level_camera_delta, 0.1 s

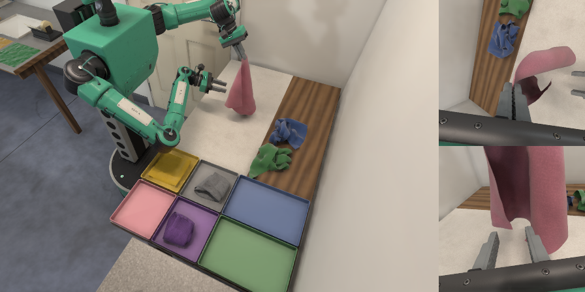R 24 853 1043, 95 31 -4, -4 0 -100, 41. L 105 656 1008, 48 85 -22, -80 53 27, 2. Base. Camera 1013, 0 79 61, 100 0 0

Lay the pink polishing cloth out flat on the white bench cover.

R510504498500491499498 L500500500500500500502 B500500500
